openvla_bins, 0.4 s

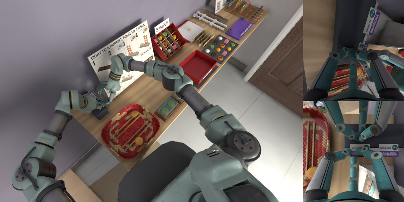R -250 1 930, -40 80 45, -42 -60 68, 12, tips 0 -13 147, 13 7 147, -11 7 147. L -295 23 911, 12 11 99, -14 -98 12, 0, tips 0 5 147, 6 -2 146, -4 -3 146. Base. Camera 873, 5 -53 -85

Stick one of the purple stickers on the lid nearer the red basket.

128 128 128 128 128 128 0 128 133 128 123 125 128 134 125 128 128 128 128 128 128 128 70 128 128 128 128 128 128 128 128 128 128 128 128
